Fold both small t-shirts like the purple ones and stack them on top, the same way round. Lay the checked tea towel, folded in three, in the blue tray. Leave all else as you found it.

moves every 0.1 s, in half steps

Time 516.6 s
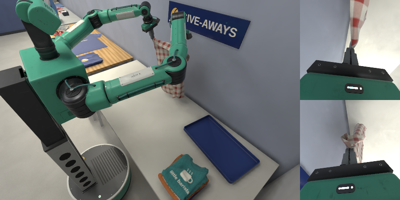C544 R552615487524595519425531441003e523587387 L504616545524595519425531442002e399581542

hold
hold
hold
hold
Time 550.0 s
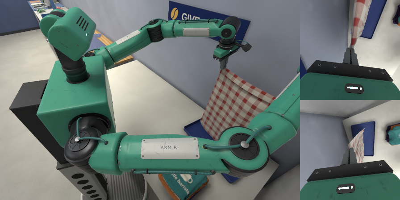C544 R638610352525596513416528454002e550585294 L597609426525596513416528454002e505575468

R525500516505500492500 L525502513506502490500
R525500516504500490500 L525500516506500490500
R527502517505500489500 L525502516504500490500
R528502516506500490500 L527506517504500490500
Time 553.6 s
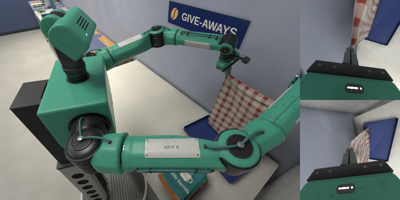C544 R651624359539590521421544457002e552593299 L610624433539590521421544457002e508583469

R465524485496500507500 L466524486496500507500e498506506
R465522485495500508500 L466524483495500508500
R466524483496500510500 L466524483495500508500
R468524484497500508500 L469526485496500510500
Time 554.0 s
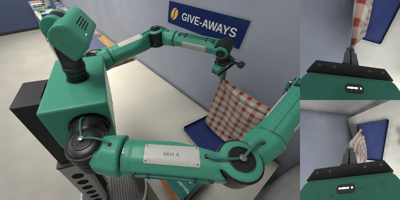C544 R644630355533593518419538456002e551596292 L603630429533593518419538455002e507584471

R468526484495500508500 L471526486496500510500
R468526484495498508500 L469526485495500508500
R469524482495500508500 L466526486495500508500
R468522484496500510500 L466524486495500508500
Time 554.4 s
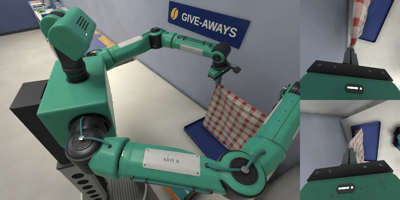C544 R638636351528595515417531454002e550598286 L597636426527595515417531454002e506587473

R468524484496500510500 L466524486495500508500
R468528484495500508500 L468528487495500508500
R469528485495500508500 L471528486497500508500
R476522489496500507500 L476522489496500507500
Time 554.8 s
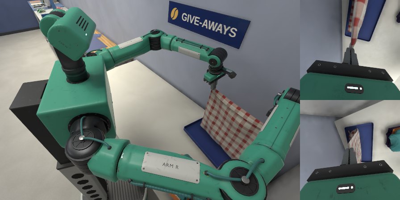C544 R632642348522597512415525453002e549601281 L591642423522597512415525453002e506590475

R483514494497500505500 L484514492497500505500
L489506498
hold
R496498500
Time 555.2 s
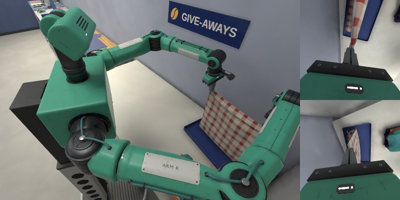C544 R631644347520597511415523453002e549602280 L589644422520597511415523453002e506592476

L497498501
hold
hold
hold
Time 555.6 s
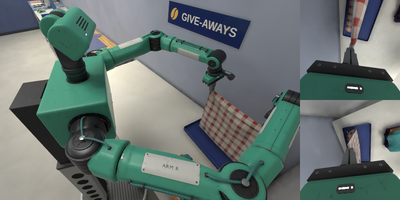C544 R631644347520597511415523453002e549602280 L590644422520597511415523453002e506592476

hold
hold
hold
hold
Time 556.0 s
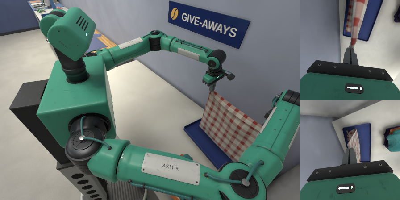C544 R631644347520597511415523453002e549602280 L590644422520597511415523453002e506592476

hold
hold
hold
hold
hold
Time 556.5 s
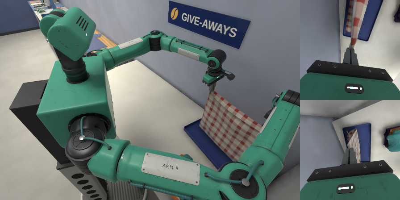C544 R631644347520597511415523453002e549602280 L590644422520597511415523453002e506592476

L496498500499500502500
R489496498498500503500 L489498498498500503500e504498493
R483496494497500505500 L484498495497500505500
R473496490495500508500 L475496491496500507500
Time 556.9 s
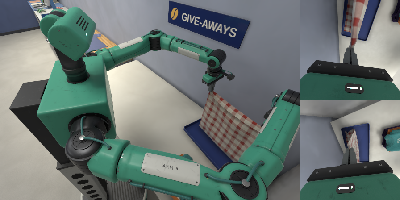C544 R629644346518598509414520453002e549601280 L588643421518598509414520453002e506591476

R466498486495500511500 L468498487494500510500
R465496485495500511500 L465498485492500512500
R468496484492500512500 L465498485492500512500
R468498484492500512500 L468500484494500513500
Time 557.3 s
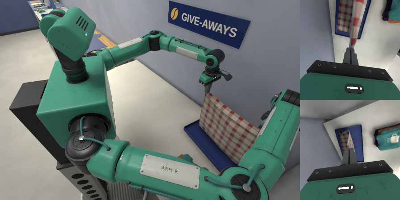C544 R622643343509599505413510452002e548601277 L581643418509599505413511452002e505592477

R468500484492500512500 L468502484494500513500
R469500482492500512500 L469500482492500512500
R468498484494500513500 L468496484492500512500e501502498
R465496485494500513500 L466496486492500512500
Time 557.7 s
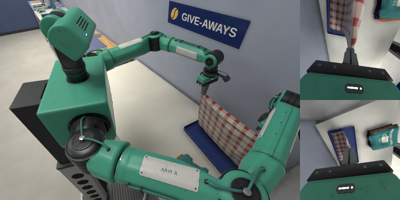C544 R616644339500600500412500452002e548601275 L575644414501600500412500452002e505593477

R466496483492500512500 L466496486495500511500
R473498487494500510500 L473496487495500511500
R479498492496500507500 L481496488496502507500
R489498495498500503500 L490498494
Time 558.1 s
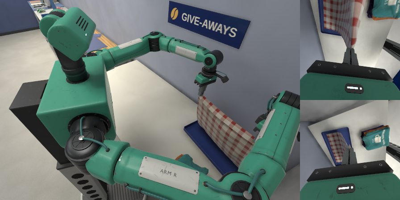C544 R611644336494600496413493452002e547600273 L570643411495600497412494453002e505594477

R494498498 L494498498499500502500
hold
hold
hold
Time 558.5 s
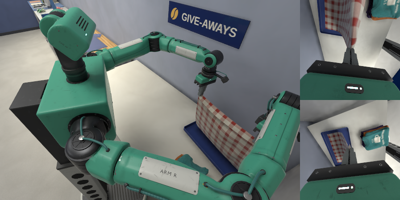C544 R611644336494600496413493452002e547600273 L570643411494600497412493452002e505594477

hold
R497498501
hold
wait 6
R497504501 L496508502
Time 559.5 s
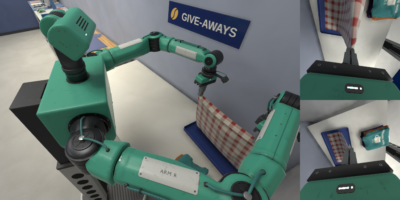C544 R611644336494600496413493452002e547600273 L570643411494600497412493452002e505594477

R499514502 L496516502501500498500
R501524503501500498500 L501524503
R503530502502500497500 L503528502499500497500
R505532503 L505534503499500497500
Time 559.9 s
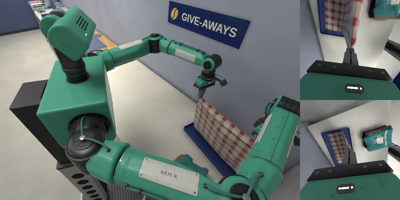C544 R612650336495600497413495452002e547603273 L571649411496600497412495452002e506596478

R507530504501500498500 L507536504502500497500
R507528507502500497500 L510532506502500497500
R509528508502500494500 L511530509503500495500e503510495
R512526510503500492500 L511526509504500493500
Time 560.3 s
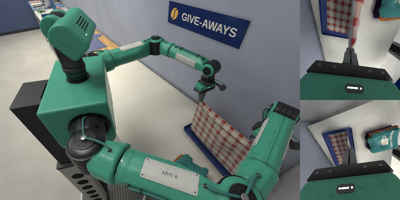C544 R614657338498600499412498452002e547606274 L574657413499600499412498452002e506600477

R515524514505500492500 L513522509503500492500
R519522515505500492500 L519522512503500492500
R519522515504500490500 L522524514505500492500
R519522515504500490500 L521524516505500492500
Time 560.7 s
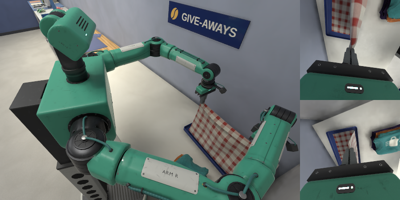C544 R619662341505600502413505452002e548609275 L578662415504600503412505452002e507602476

R520522513505500492500 L521524516504500490500
R520522513505500492500 L519524515504500490500
R517522514504500493500 L520524513505500492500
R517522514503500492500 L520522513504500493500
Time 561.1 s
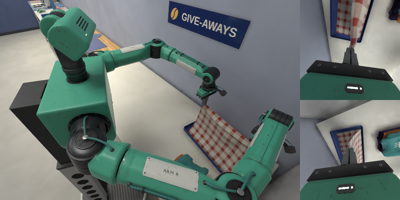C544 R624668343510599505413511452002e548612277 L583668418510599506413512453002e507604476

R519522512503500492500 L522522514503500492500
R519522512504500493500 L520524513503500492500
R519522512504500493500 L519524512504500493500e505508489
R520520513505500492500 L519522512504500493500
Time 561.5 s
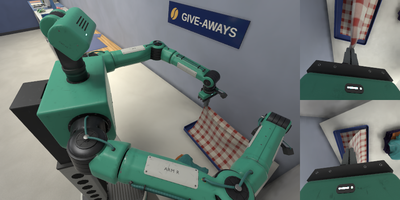C544 R629673346515599508414517452002e549615280 L589673420515599508413517453002e508606474

R521520511504500490500 L517520514504500493500
R521520511503500492500 L518522516503500492500
R521522511504500493500 L519520515504500490500
R517516511504500493500 L514518511
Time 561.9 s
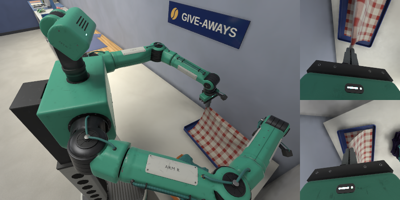C544 R634679348519597511415522453002e549618284 L593678423520597511415523453002e508609473

R511510509 L509512508503500495500
R504504505 L504504505
L499500502
R497498501499500497500
